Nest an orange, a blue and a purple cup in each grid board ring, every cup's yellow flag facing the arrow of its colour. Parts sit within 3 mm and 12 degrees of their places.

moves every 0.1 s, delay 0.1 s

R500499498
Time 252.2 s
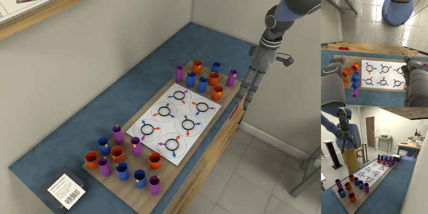C549 R583648403500600500440500420152t500408677i515590678m485590678e684516402

B500500503
B500500512
B500500523
B500500535
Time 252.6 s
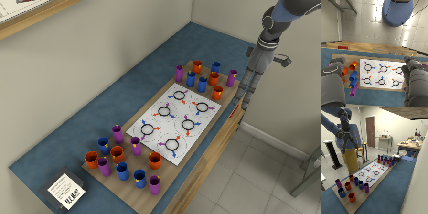C549 R579648402500600499442499419152t500408677i515590678m485590678e681517403

B500500546
B500500555
B500500563
B500500569
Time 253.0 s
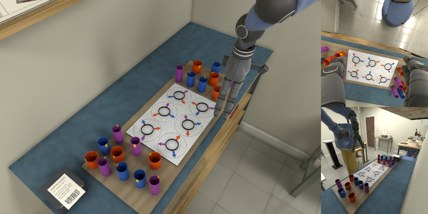C549 R556648391500600499455499411152t500408677i515590678m485590678e659516406

B500500574
B500500577
R501498499 B500500577
B500500576
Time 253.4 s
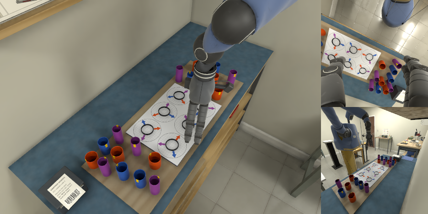C549 R524648367500600500476500403152t500408677i515590678m485590678e622516406

B500500572
B500500568
B500500562
B500500553
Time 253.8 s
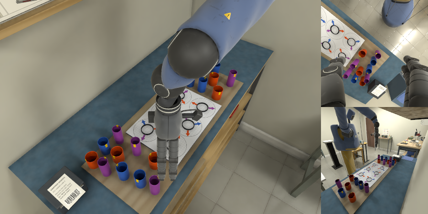C549 R500648339500600500497500400152t500408677i515590678m485590678e587516397

B500500543
B500500533
B500500521
B500500509
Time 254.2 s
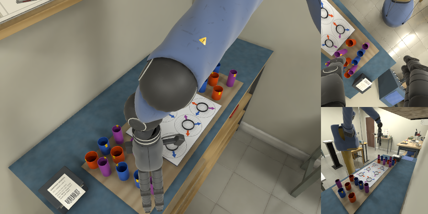C549 R489648322500600500508500400152t500408677i515590678m485590678e566516388

hold
hold
hold
hold
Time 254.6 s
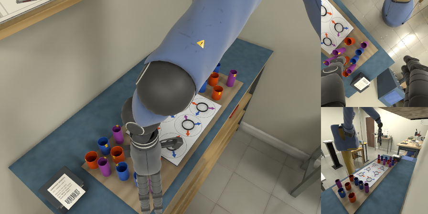C549 R488648320500600499510499401152t500408677i515590678m485590678e563516387

R501504505500499500500t500507500i500493500m500493500
R502510513500498500500t500512500i500488500m500488500
R503516521500497500500t500511500i500489500m500489500
R503521527500497500500t500509499i500490499m500490499
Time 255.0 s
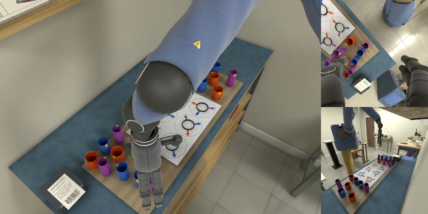C549 R489651324500600499512499401141t500417677i515581679m485581679e564518389

R503527534500497500500t500507500i500489500m500489500
R503530538501496501500t500506500i500489500m500489500
R504532540501496501500t500506500i500488500m500488500
R504532539501496501500t500507500i500489500m500489500
